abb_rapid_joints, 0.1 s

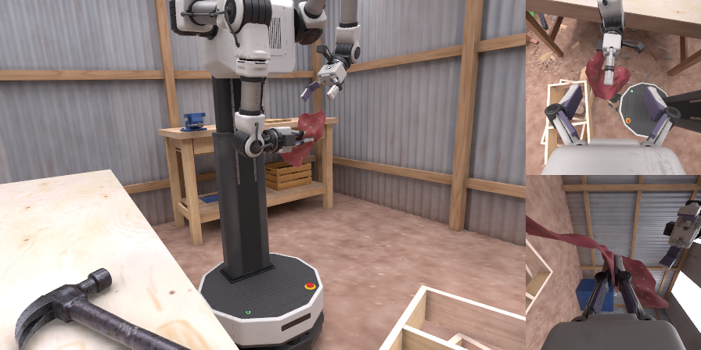R joints 83 -4 95 -91 88 75, 381 -6 932, -9 100 -3, -4 2 100, 2. L joints 122 -17 140 120 -64 -16, 361 46 1045, 11 -73 -67, -99 -15 -1, 96. Torso joints 817. Camera 1146 -615 1035, -84 49 -22, 51 86 -6
T_ROB_R: MoveAbsJ [82.5,-3.6,95.2,-91.3,87.7,75.2], vmax, fine, tool0;
T_ROB_R: g_MoveTo 1.6;
T_ROB_L: MoveAbsJ [122.1,-16.6,139.7,120.2,-64.1,-15.9], vmax, fine, tool0;
T_ROB_L: g_MoveTo 96.0;
Set_torso [816.8];

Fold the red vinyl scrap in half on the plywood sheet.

T_ROB_R: MoveAbsJ [81.3,-5.2,93.6,-94.5,88.4,77.6], vmax, fine, tool0;
T_ROB_R: g_MoveTo 1.8;
T_ROB_L: MoveAbsJ [120.7,-18.9,140.1,122.9,-68.3,-16.0], vmax, fine, tool0;
